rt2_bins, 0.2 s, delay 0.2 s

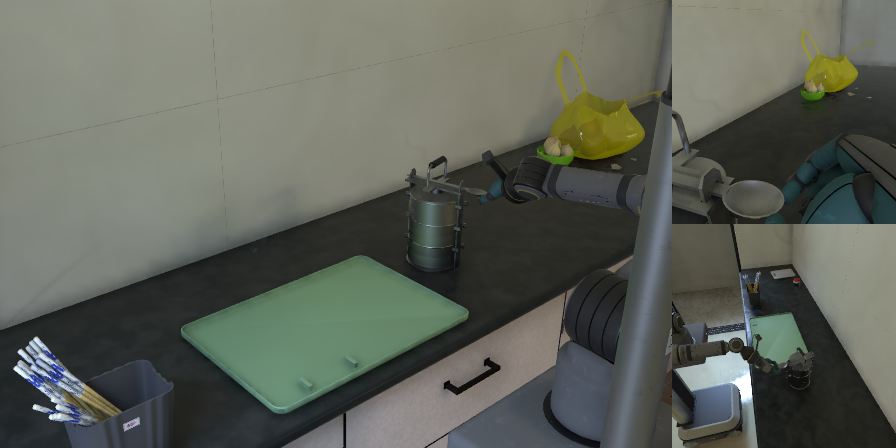R 553 -333 173, 73 16 -67, 21 -98 0, 4, tips 15 28 90, 15 51 92, 5 37 62. Base. Camera -385 852 819, 69 -58 -43, -65 -76 -1

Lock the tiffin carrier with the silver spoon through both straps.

0 116 125 138 128 128 128 186 126 120 128 126 136 128 128 128 128 128 128 128
